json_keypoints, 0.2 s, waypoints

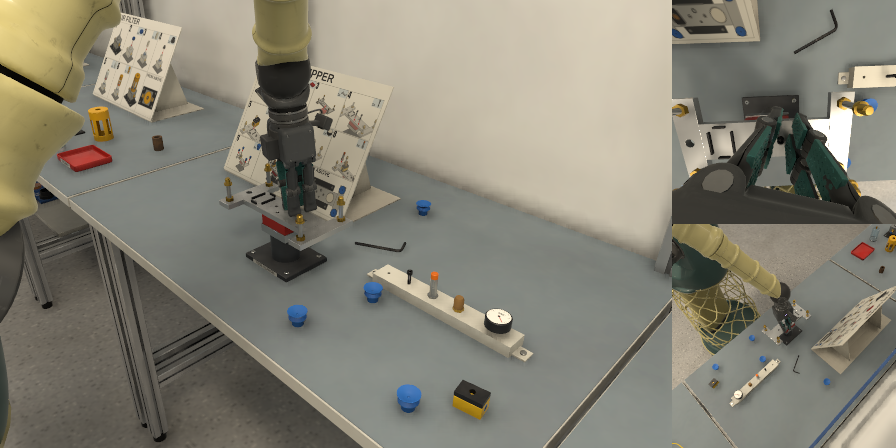R 682 -141 127, 6 -4 -100, -57 -82 0, 16. Camera -61 -647 576, 76 44 -48, 50 -87 -1
{"arm": {"points": [674.9, -136.0, 246.4, 692.2, -126.3, 126.7, 671.5, -155.8, 126.7]}}

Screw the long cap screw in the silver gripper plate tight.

{"arm": {"points": [676.6, -132.7, 246.2, 687.3, -115.9, 126.5, 682.1, -151.6, 126.5]}}
